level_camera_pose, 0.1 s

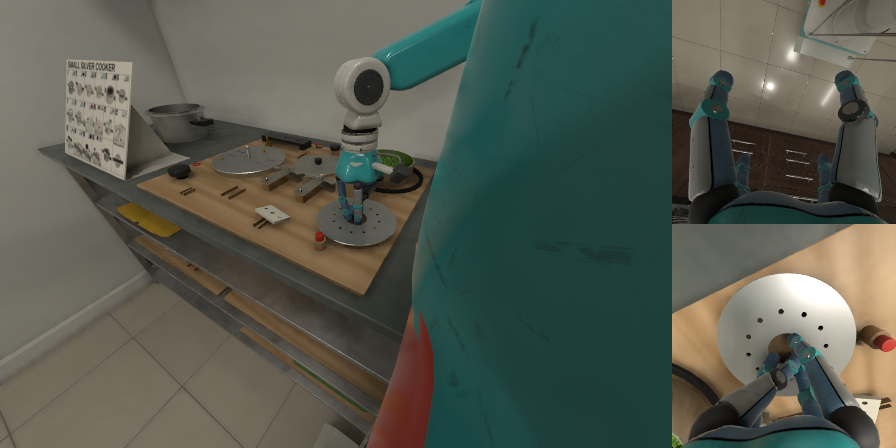R 45 256 364, 5 100 -7, -99 6 14, 0, tips 0 16 116, 15 0 130, 0 20 131, -17 0 127. L -342 127 -232, 0 100 0, 87 0 50, 126, tips 0 73 123, 73 0 123, 0 -73 123, -73 0 123. Base. Head -60 38. Camera 291, 0 61 79, 100 0 0
R511564341505600493401506514000t500500500i500500500m500500500r500500500 L414532192500600500587500550126t500500500i500500500m500500500r500500500 B500500500 E500500

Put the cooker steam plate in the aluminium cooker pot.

R512565341505600493401506514002t500492505i506500500m500505500r495500500 E501500
